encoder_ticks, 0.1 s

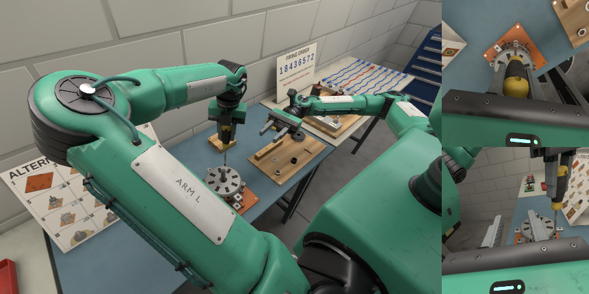R joints 67 58 -75 121 -20 41 96, 435 -64 238, -21 98 -5, 98 21 0, 42. L joints 124 23 -113 106 -61 77 27, 513 57 241, -1 2 -100, -71 -71 -1, 31. Torso joints 637. Base. Camera 112 369 700, 57 -41 -71, -58 -82 1
2809,2712,1191,3428,1824,2519,3143,42,3463,2314,764,3250,1351,2922,2358,31,637,0,0,2048

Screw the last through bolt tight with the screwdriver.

2810,2712,1191,3428,1824,2519,3144,42,3424,2328,808,3253,1317,2955,2060,0,636,0,0,2048
